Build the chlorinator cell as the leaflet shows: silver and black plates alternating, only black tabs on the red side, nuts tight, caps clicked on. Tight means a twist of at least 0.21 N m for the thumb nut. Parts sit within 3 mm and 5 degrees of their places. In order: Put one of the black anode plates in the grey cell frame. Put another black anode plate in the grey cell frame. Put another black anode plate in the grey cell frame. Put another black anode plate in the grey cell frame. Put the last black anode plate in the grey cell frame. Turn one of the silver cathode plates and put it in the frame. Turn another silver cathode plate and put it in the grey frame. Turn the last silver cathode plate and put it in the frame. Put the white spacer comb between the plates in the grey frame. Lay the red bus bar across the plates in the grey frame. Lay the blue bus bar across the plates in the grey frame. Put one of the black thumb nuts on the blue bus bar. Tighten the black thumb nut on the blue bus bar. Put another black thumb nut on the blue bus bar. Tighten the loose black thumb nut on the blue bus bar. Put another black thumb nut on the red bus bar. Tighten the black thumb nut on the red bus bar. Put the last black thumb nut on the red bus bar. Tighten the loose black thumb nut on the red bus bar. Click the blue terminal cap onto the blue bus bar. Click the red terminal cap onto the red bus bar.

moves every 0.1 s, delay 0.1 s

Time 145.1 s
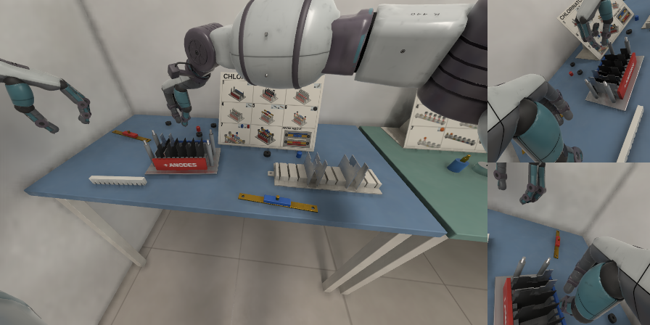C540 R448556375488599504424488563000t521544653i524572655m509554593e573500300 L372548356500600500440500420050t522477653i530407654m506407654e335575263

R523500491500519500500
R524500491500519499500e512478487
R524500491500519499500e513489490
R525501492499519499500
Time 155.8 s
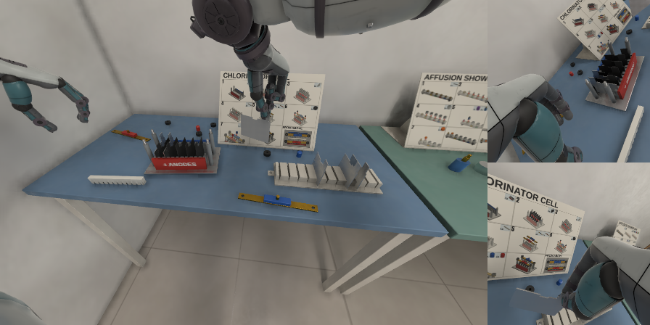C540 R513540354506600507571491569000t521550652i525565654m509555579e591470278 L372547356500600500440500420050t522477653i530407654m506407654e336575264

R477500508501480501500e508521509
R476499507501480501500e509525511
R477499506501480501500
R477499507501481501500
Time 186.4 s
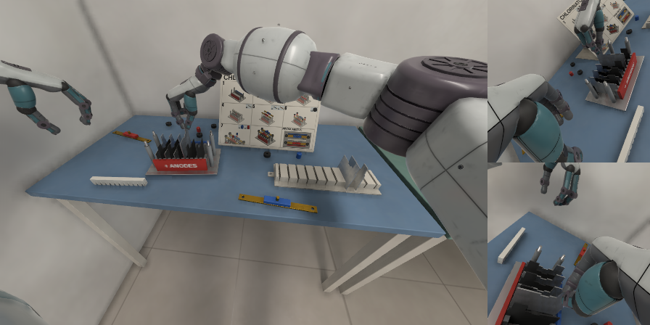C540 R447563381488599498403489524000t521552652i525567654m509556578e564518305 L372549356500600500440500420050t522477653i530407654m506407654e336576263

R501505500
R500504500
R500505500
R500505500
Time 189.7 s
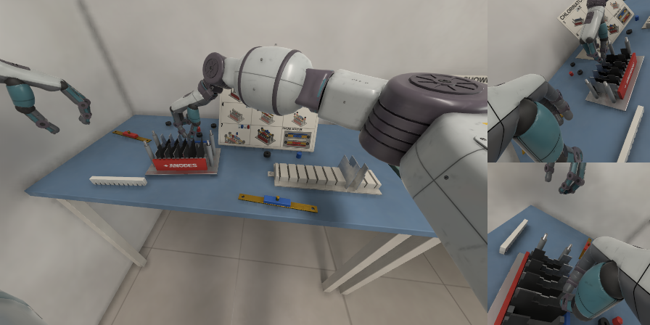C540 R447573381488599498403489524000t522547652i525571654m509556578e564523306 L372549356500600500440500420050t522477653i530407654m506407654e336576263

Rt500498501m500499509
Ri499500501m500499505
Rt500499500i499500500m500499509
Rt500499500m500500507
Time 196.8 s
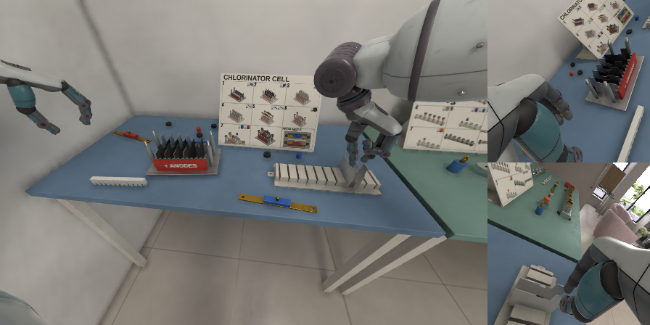C540 R582567338507600498595493469000t521544653i524572655m509554593e620483264 L372549356500600500440500420050t522477653i530407654m506407654e336576263

R502505500e500500500
R502506499500501501500
R501506499
R501506500
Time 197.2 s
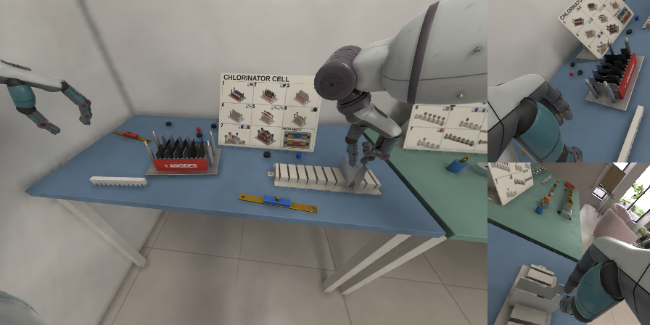C540 R583568338506600498595493468000t521544653i524572655m509554593e620483264 L372549356500600500440500420050t522477653i530407654m506407654e336576263

R502506500
R502507500
R501507500
R501506500
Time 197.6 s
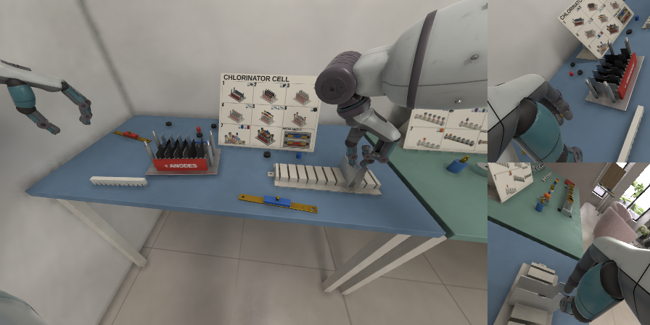C540 R583571338506600498594494468000t521544653i524572655m509554593e621485264 L372549356500600500440500420050t522477653i530407654m506407654e336576263

R501506500
R502506499
R502506500
R501504500
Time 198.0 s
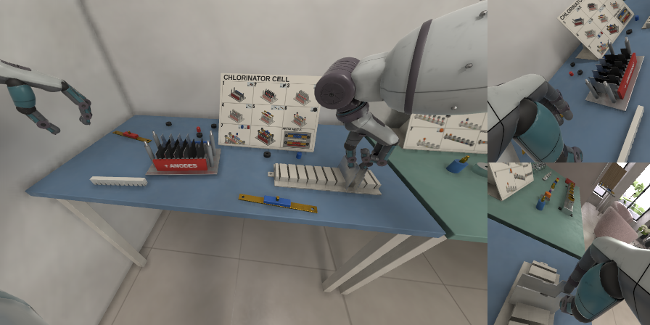C540 R584574338506600498594494468000t521544653i524572655m509554593e621486264 L372549356500600500440500420050t522477653i530407654m506407654e336576263

hold
hold
Rt500501500i500499500
Rt500504500i501496500
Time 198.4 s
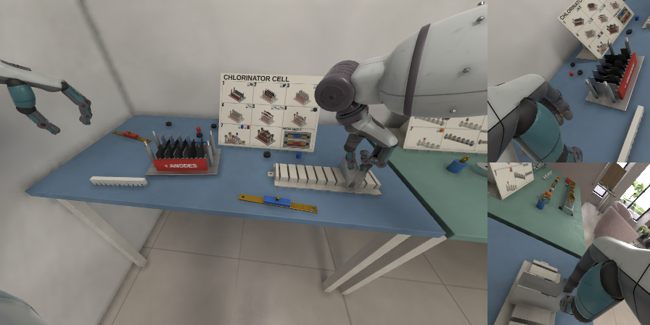C540 R584575338506600498594494468000t521544653i524572655m509554593e621487264 L372549356500600500440500420050t522477653i530407654m506407654e336576263

Rt500505500i501495500
Ri501495500
Rt500504500i500496500
Rt500503499i500496499
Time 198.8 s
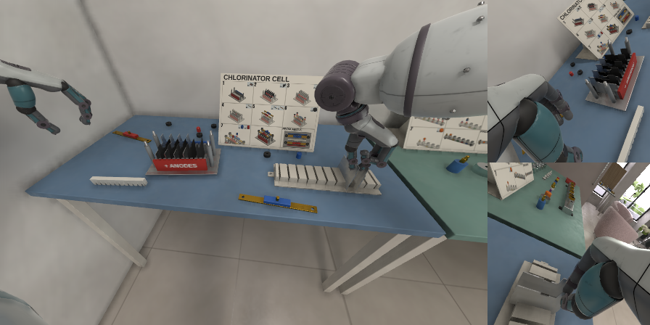C540 R584575338506600498594494468000t521548653i525568655m509554593e621487264 L372549356500600500440500420050t522477653i530407654m506407654e336576263

Rt502515494i503484493m500500497
Rt503527488i505473487m500499496
Rt504532485i506469484
Rm500500496
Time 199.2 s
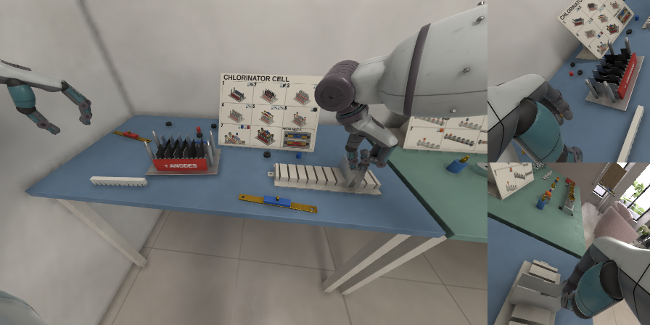C540 R584575338506600498594494468000t522550652i526566655m509554590e621487264 L372549356500600500440500420050t522477653i530407654m506407654e336576263

R500497500t504530486m500500496
R500494500m500500496
R500490500m500500496e497493498
R500487500
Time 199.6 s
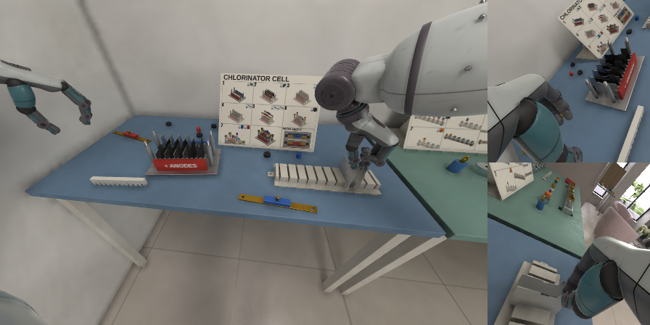C540 R584574338506600498594494468000t521551652i525565654m509554585e621486264 L372549356500600500440500420050t522477653i530407654m506407654e336576263

R500482500m500500496
R500478500
R500471500
R499463500m500501498e496482492
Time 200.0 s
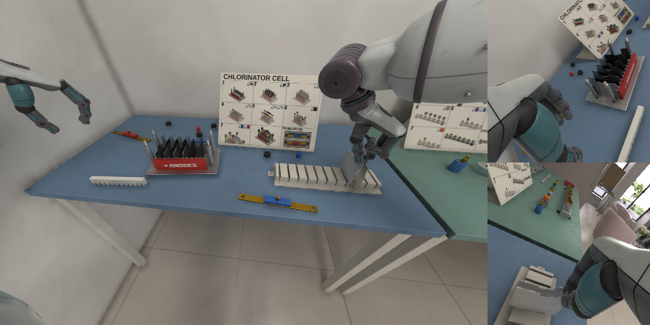C540 R584566338506600498594494468000t521551652i525565654m509554581e621482262 L372549356500600500440500420050t522477653i530407654m506407654e336575263

R500458500
R499459500
R493465502499496500500t505530486m500501499
R486470505500490499500e490483497
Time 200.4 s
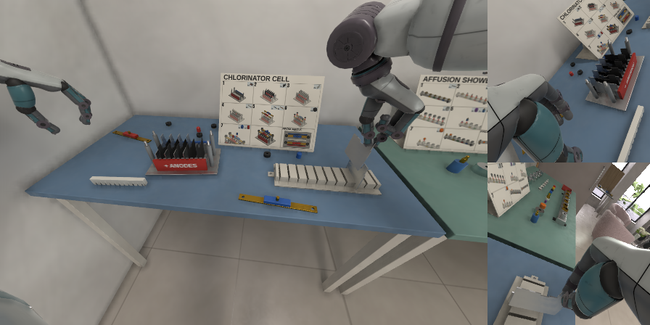C540 R584551338506600498594494468000t521551652i525565654m509555579e620476259 L372549356500600500440500420050t522477653i530407654m506407654e336576263

R478481507500485499500
R474491507500482499500
R473498507500481500500
R473499507501481500500e493495502
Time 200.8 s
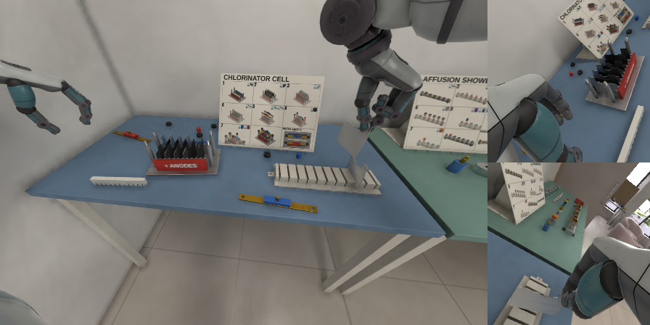C540 R576543340507600498599493486000t521551652i525565654m509555578e616471259 L372549356500600500440500420050t522477653i530407654m506407654e336576263

R474499508501481500500
R474499509501481500500
R475499510501481500500
R474499509501481500500e495497502
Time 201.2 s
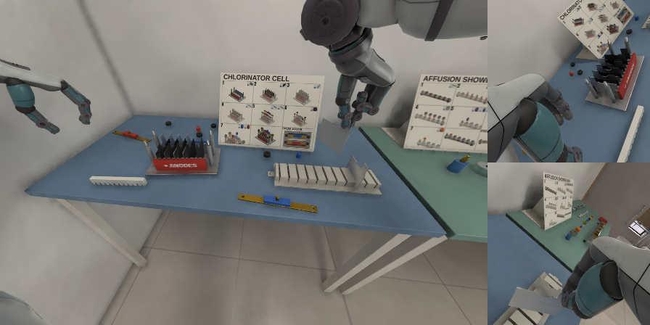C540 R565542344508600501599492513000t521551652i525565654m509555578e613469260 L372549356500600500440500420050t522477653i530407654m506407654e336576263

R474499508501482500500
R474498508501482501500
R474500508501481501500
R475500508501481501500e503508504
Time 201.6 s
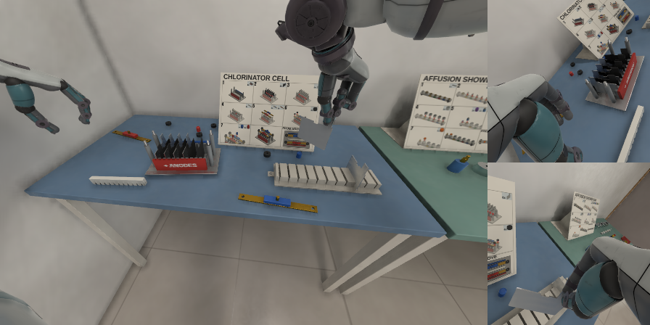C540 R554541348508600503592492539000t521551652i525565654m509555578e611468262 L372549356500600500440500420050t522477653i530407654m506407654e336575263

R474499508501481500500e506515508
R474498508501481500500
R474499508501481501500e506517508
R474500508501481501500e507522509
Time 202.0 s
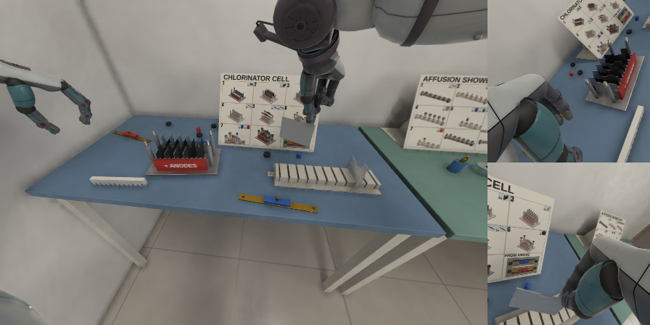C540 R543541351507600506578491562000t521551652i525565654m509555578e611473265 L372549356500600500440500420050t522477653i530407654m506407654e336576263

R475500508501481501500t507530486
R475500508501481501500
R475499508501482501500
R474500508501482501500
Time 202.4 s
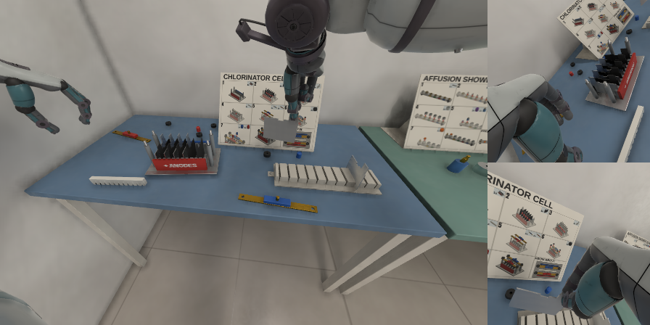C540 R532541355505600508558491581000t521551652i525565654m509555578e613479268 L372549356500600500440500420050t522477653i530407654m506407654e336575263

R474499509501481501500
R475500509501481501500
R476500509501481501500e501508504
R476500509501481502500
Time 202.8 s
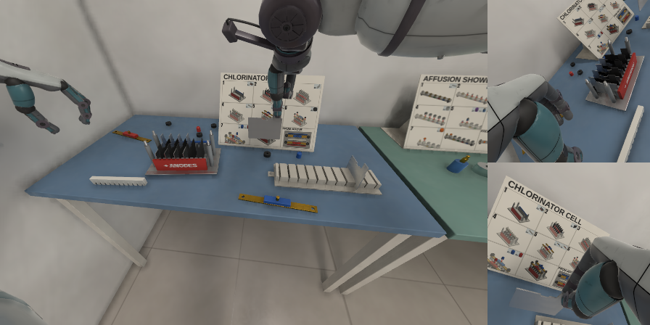C540 R522540358503600510535490593000t521551652i525565654m509555578e612483271 L372549356500600500440500420050t522477653i530407654m506407654e336576263

R475500509501481502500
R474500509500481501500
R474500509500481501500e497509507
R474500509501481502500
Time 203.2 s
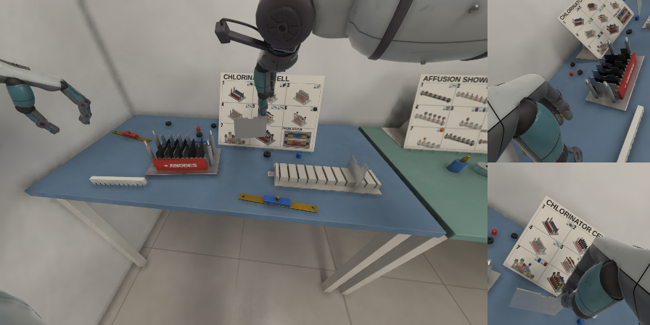C540 R511540362499599510509490599000t521551652i525565654m509555578e611486274 L372549356500600500440500420050t522477653i530407654m506407654e336576263

R475499508501481502500
R475499508500481501500
R475499509500482501500e493510510
R474500510500481502500
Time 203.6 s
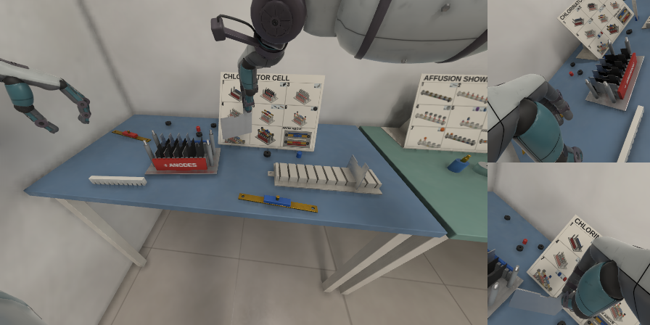C540 R500539365496599510482489598000t521551652i525565654m509555578e609490277 L372548356500600500440500420050t522477653i530407654m506407654e336575263

R474499510500481502500
R474499509500481502500e490514513
R474499509500481502500
R474498510501481502500
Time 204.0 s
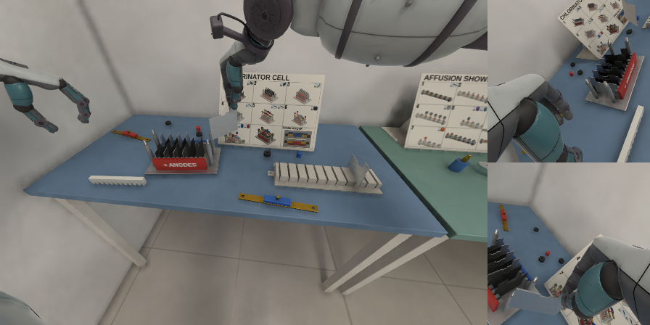C540 R489539369493599508457489589000t521551652i525565654m509555578e605495282 L372548356500600500440500420050t522477653i530407654m506407654e336575263

R474499510500482501500
R474499510500482501500e481516517
R474499509500481501500
R473499509500481502500
